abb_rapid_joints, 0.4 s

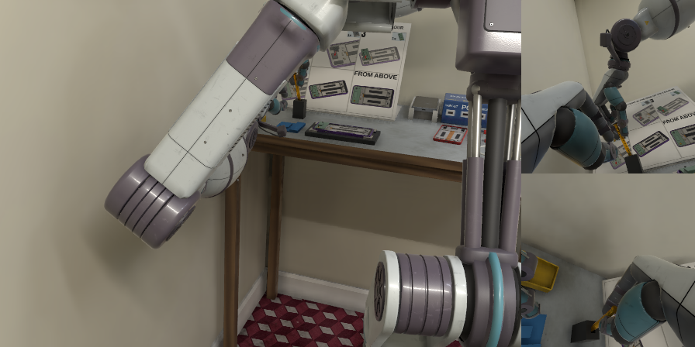R joints 118 -3 -108 82 -125 50 -134, 733 336 934, 24 -13 -96, 60 80 4, 0, tips 21 46 153, 25 70 155, 9 55 79. L joints 0 34 8 117 24 14 24, 610 361 906, 88 -31 -36, -41 -10 -91, 0, tips 22 -45 154, 25 -71 155, 9 -55 93. Torso joints 463. Base. Camera -817 214 1254, 92 13 -37, 15 -99 3
T_ROB_R: MoveAbsJ [117.6,-2.7,-107.8,81.8,-125.4,50.3,-134.3], vmax, fine, tool0;
T_ROB_R: g_MoveTo 0.0;
T_ROB_R: Set_thumb [20.9,45.7,153.0];
T_ROB_R: Set_index [24.6,69.5,154.8];
T_ROB_R: Set_middle [8.9,55.3,79.0];
T_ROB_L: MoveAbsJ [0.1,34.2,7.9,116.6,23.8,13.7,23.9], vmax, fine, tool0;
T_ROB_L: g_MoveTo 0.0;
T_ROB_L: Set_thumb [22.0,-45.3,153.7];
T_ROB_L: Set_index [24.6,-70.9,155.0];
T_ROB_L: Set_middle [8.6,-54.5,92.6];
Set_torso [462.6];
Set_base [0.0,0.0,0.0];

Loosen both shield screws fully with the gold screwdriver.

T_ROB_R: MoveAbsJ [115.4,-1.9,-104.1,82.2,-126.8,53.2,-136.5], vmax, fine, tool0;
T_ROB_R: Set_thumb [23.9,63.0,147.4];
T_ROB_R: Set_index [27.7,52.0,147.8];
T_ROB_R: Set_middle [8.9,55.3,78.8];
T_ROB_L: g_MoveTo 0.6;
T_ROB_L: Set_thumb [21.8,-45.4,153.7];
T_ROB_L: Set_index [24.4,-70.8,155.6];
T_ROB_L: Set_middle [8.6,-55.1,92.7];
Set_base [0.0,0.1,0.0];
